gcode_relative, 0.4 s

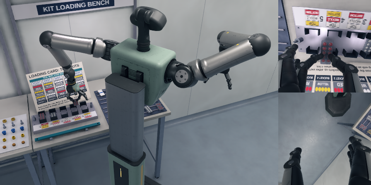R 411 -313 399, 0 0 -100, 0 100 0, 126, tips 0 -75 145, 23 74 147, 0 74 147, -23 74 147. L 45 576 106, 4 -2 -100, -82 57 -5, 11, tips 0 18 144, 23 -78 145, 0 -10 145, -23 -78 145. Base. Camera -956 -644 1312, 67 44 -60, 56 -83 1

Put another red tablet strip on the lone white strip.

T2 G91 G1 X-82.7 Y42.7 Z-1.3 A-0.5 B-0.3 C0.0 S0.0
